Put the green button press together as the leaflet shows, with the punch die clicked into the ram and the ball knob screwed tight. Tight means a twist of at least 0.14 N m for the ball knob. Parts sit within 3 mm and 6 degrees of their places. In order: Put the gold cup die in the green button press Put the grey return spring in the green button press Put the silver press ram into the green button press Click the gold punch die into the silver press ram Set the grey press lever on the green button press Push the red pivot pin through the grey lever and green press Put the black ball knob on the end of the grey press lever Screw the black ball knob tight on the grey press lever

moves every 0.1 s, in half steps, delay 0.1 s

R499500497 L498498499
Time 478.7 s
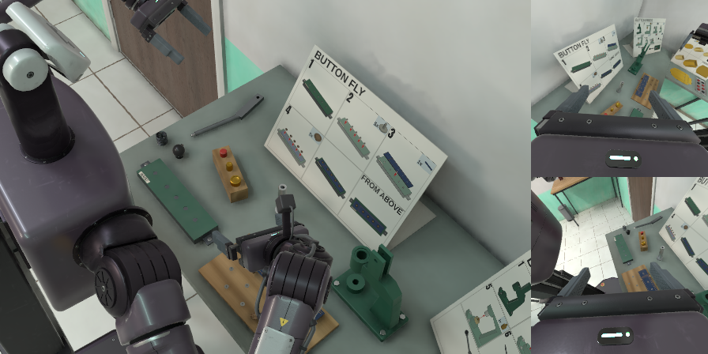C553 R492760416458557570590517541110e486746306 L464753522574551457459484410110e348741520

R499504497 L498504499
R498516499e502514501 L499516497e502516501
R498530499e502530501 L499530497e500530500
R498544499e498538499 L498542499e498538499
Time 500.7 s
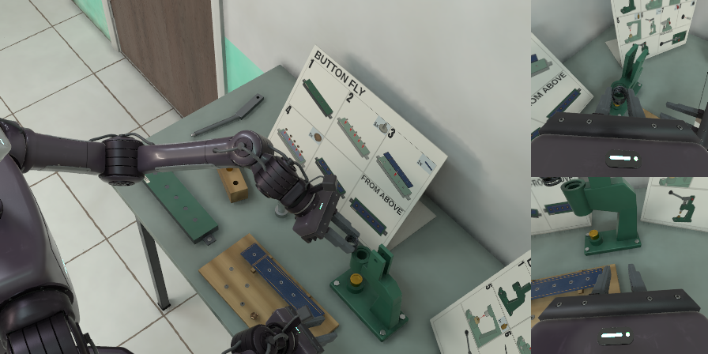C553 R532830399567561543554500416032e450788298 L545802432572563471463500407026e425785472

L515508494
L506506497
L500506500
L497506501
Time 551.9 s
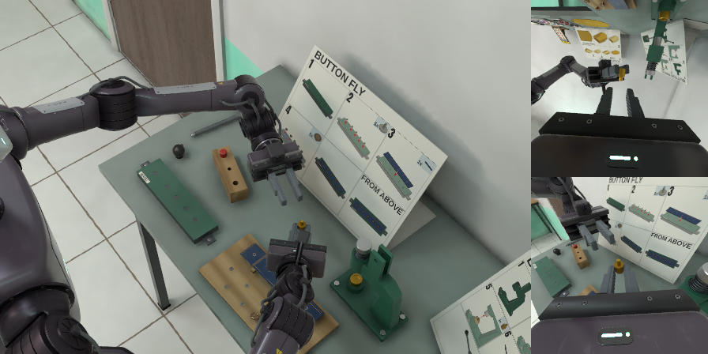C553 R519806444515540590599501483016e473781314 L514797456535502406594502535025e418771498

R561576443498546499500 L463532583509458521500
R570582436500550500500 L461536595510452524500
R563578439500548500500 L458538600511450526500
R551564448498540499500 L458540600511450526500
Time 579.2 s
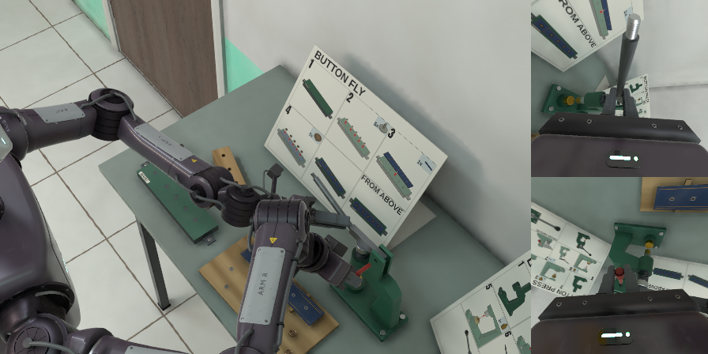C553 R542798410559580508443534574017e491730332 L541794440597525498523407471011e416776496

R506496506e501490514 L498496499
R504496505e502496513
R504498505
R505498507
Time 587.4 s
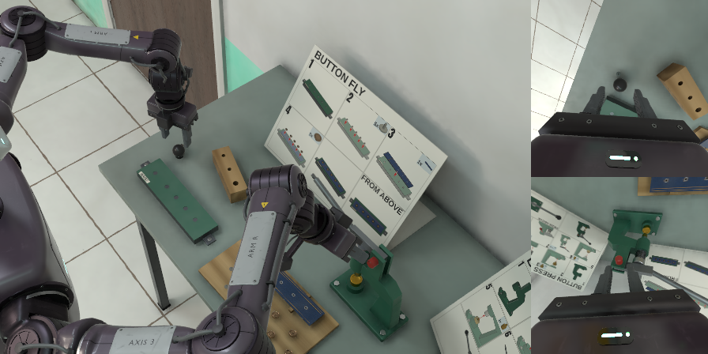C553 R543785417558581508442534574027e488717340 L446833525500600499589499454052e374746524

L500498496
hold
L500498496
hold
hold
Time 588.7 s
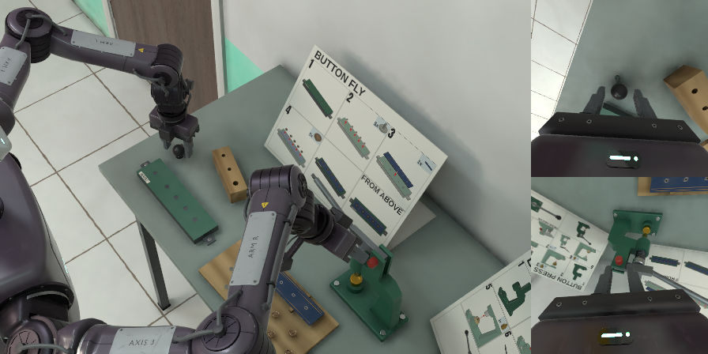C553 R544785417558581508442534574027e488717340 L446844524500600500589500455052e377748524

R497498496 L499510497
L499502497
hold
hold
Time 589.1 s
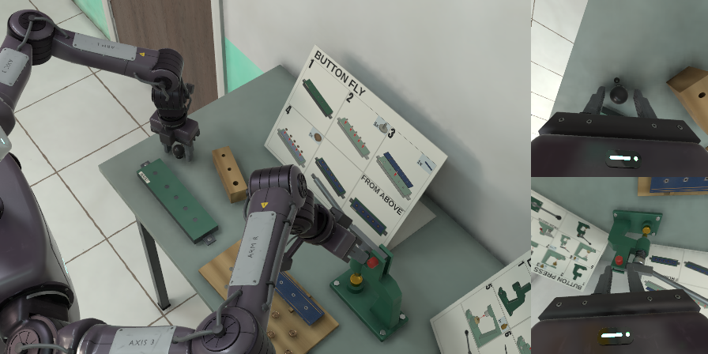C553 R543785417558581508442534574027e488717340 L446845524500600500589500455052e377748524

L498498499500500500460
L498498499500500500460
L499498497500500500460
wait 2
L498498499500500500460
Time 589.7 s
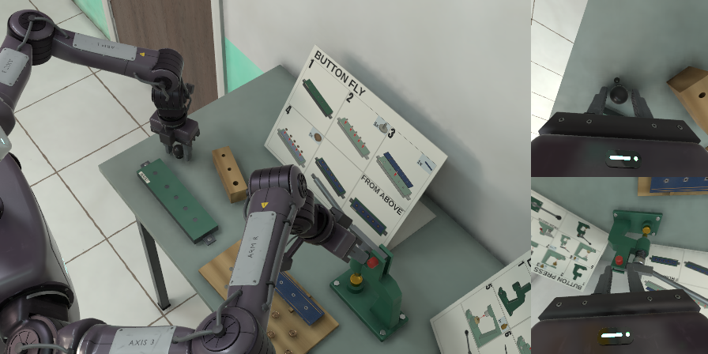C553 R543785417558581508442534574027e488717340 L446845524500600500589500455037e377748524

L498498499500500500469
hold
L499496497
L499490497
L499482497
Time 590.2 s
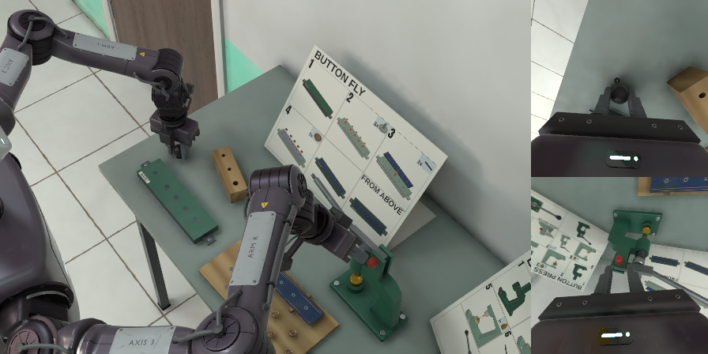C553 R543785417558581508442534574027e488717340 L446845524500600500589500455030e377748524

L498464499
L498448499
L499440497e500466500
L499442497e505456498
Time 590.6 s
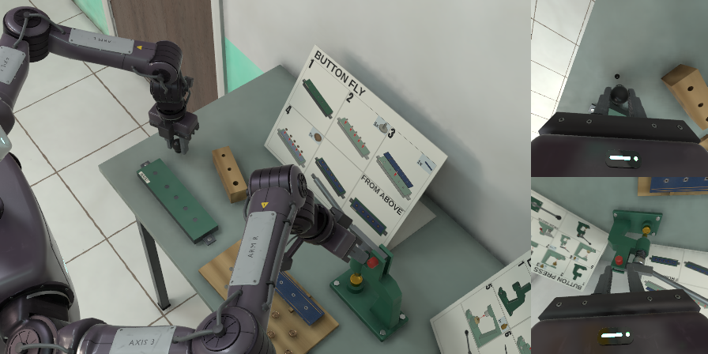C553 R543785417558581508442534574027e488717340 L446838524500600500589500455030e375746524

L499458497e508466498
L497478496e508480498
L498490499e507494499
L498496499e507502499
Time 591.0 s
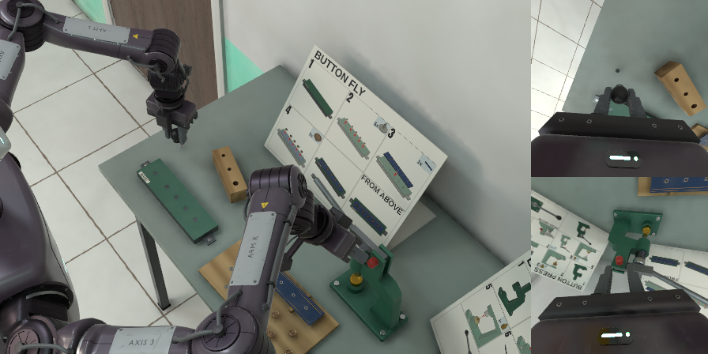C553 R543785417558581508442534574027e488717340 L446829524500600500589500455030e375739524

Le507500499
hold
hold
hold
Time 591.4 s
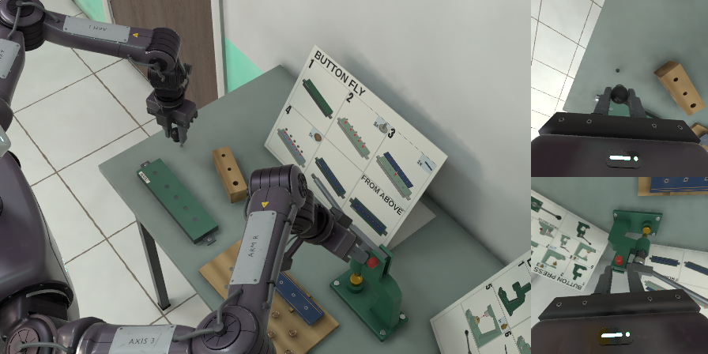C553 R543785417558581508442534574027e488716340 L446829524500600500589500455030e375738524

R499498497497498498500 L504496493497496501500
R499498497493494496474 L511490488495492502500e520492497
R500498496490488494500 L521484479490488501500e531482494
R500500496486482492500 L530478471483482502500e539480492
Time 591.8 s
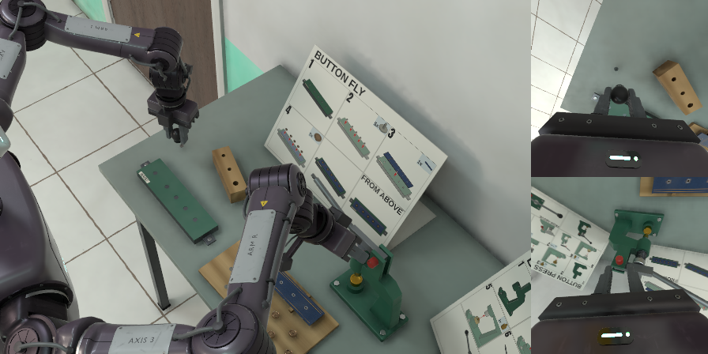C553 R544785417559580507441537572027e488716341 L447828523500600498591499458030e376738524

R501498494483476490500 L537472466477478504500e548476488
R499498493478474490500 L542470461477476504500e549480486
R498498495478474490500 L545468461477474504500e546490487
R500498496479474488500 L543468460475472504500e544490486
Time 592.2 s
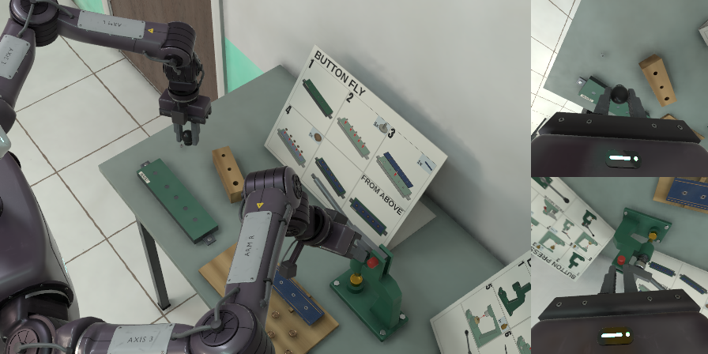C553 R544785416563577507433550555005e488715341 L455823516499598483596496473030e385733522

R500498496479474488500 L543470460473474503500e543492485
R500498496477474487500 L545468461475474504500e541492484
R500498496477474487500 L545468461475474504500e538494485
R500496496479474488500 L546466462476474503500e532502488
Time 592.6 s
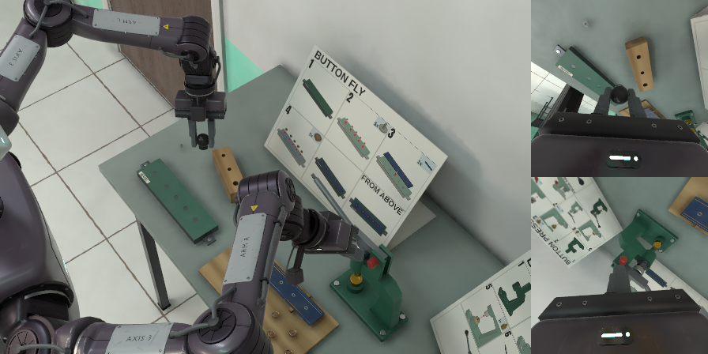C553 R544785415569572507429565528000e487713340 L466816506501592462600497497030e394730518

R500496496479474488500 L545468461476474503500e528510490
R500498496479474488500 L545468461475474504500
R500498496479474488500 L545468463475472504500
R500498496479474488500 L545468463476472503500
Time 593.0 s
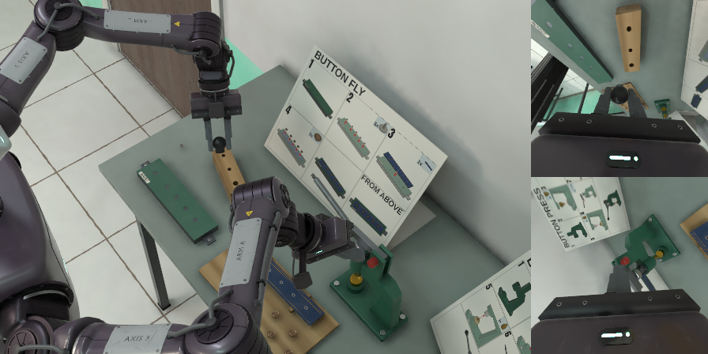C553 R545785415573568509432573506000e486712339 L475809499507585448599501514030e398732517

R499498497479474488500 L546468462476474503500
R497498496478474490500 L546466462475474504500
R499496497478474490500 L545466463475474504500
R499498497479474488500e502516483 L545466463474474502500
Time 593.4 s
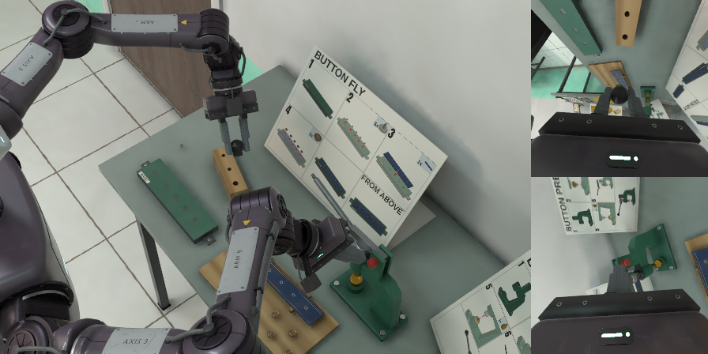C553 R545785415576564513439577480000e486712336 L486803491516574435594509534030e401736516

R499498497479474488500 L545466463474472502500
R499498497479474488500 L547466464476472503500
R497496498477472487500e502512480 L547466464476474503500
R497498496477474487500e504522477 L546466466475474504500
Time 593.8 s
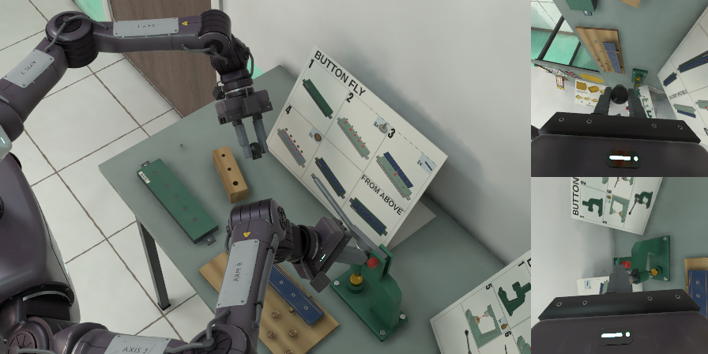C553 R546784414578560519452576456000e485713332 L497795484529562427585519550030e401743516

R499500497479474488500 L546466466475474504500
R499500497481476489500e498516478 L543468467476474503500
R499496497488484493500 L527478481486484501500
hold
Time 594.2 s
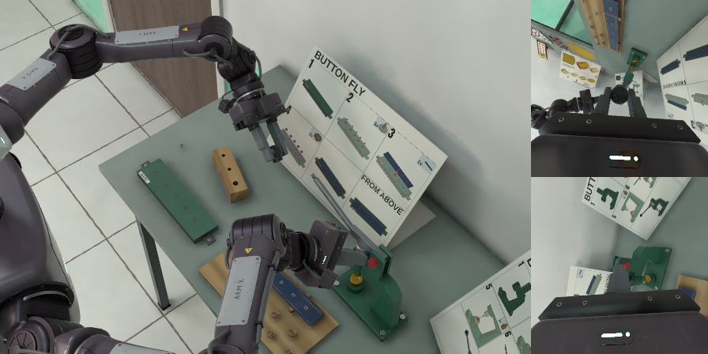C553 R546784414579556524469571436000e485717326 L508788476542549423573533560030e401751516

hold
L496500500
hold
hold
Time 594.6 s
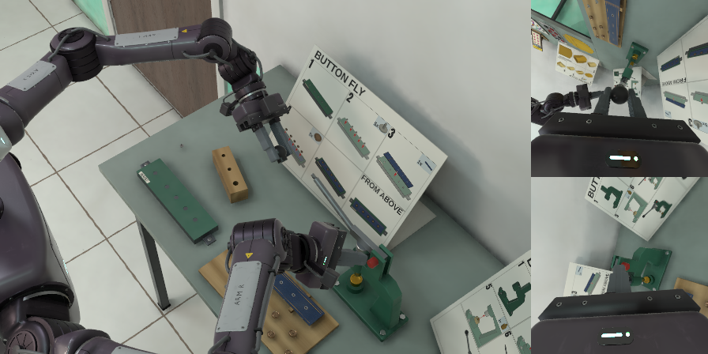C553 R546784414579556526472570434000e485717325 L509788476543547423572534561030e401752516

L497500498
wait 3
R497498501491490495500 L517484486490488501500
R497498498481478489500e500514484 L536472472480478503500
R497498496477474487500e498522474 L539472471478478502500
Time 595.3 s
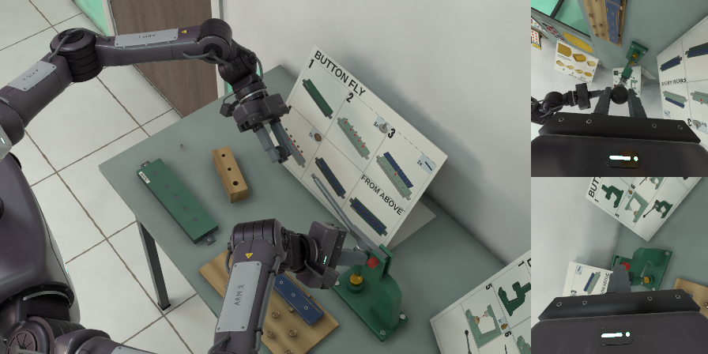C553 R546784414579556526474568431000e484717325 L510787475546545423569536563030e401754516

R500500496479474488500 L533476477483480502500
R498500499479472488500e495516477 L522482485487486502500
R496498500479472488500e496524475 L510488490491492500500
R497498498478474490500 L503494495
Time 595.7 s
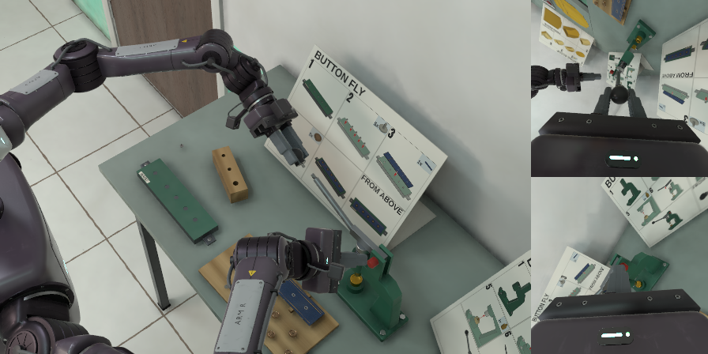C553 R546784414577554533496557418000e483721318 L518782470555537425559546566030e402759514

R497500498477474487500e496518482 L501496498498498499500
R497504498479474488500e497526480
R497510498479474488500
R498514499479472488500
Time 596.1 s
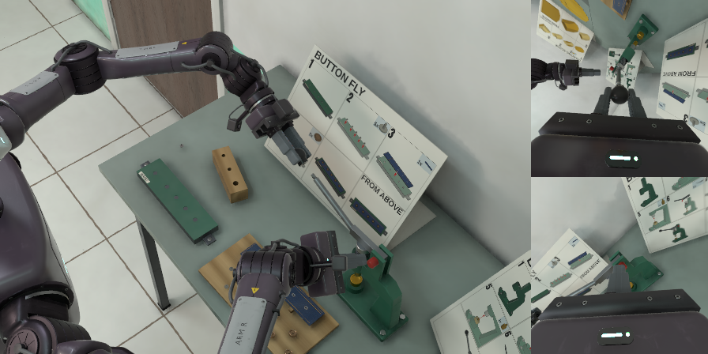C553 R545785414575554539517541411000e482726313 L519781469557535426558547566030e402760514

R497520498477472487500
R497524498477474487500e499522490
R497528498479474488500e499522490
R497528498478474490500e499520493
